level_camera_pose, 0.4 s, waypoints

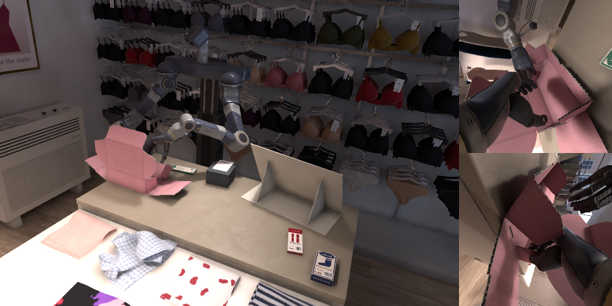R -512 771 1428, -32 59 -74, 91 0 -41, 0, tips 14 38 124, 26 50 125, 4 50 123, -10 43 56, -22 42 51. L -312 701 1420, -24 83 -50, 90 0 -43, 67, tips 15 -7 124, 21 -89 126, 4 -89 125, -12 -87 122, -27 -89 109. Base. Camera 820, 3 41 91, 100 -7 0
R372693607468559426591500459000t500500500i500500500m500500500r500500500l500500500 L422675605476583450590500457067t500500500i500500500m500500500r500500500l500500500 B500500500

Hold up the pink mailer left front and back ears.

R372695607468561427591500459000t511530486i493486493m501489494 L432683604466562429590500456058t500496500i500504500m500505500r500504500l500503501
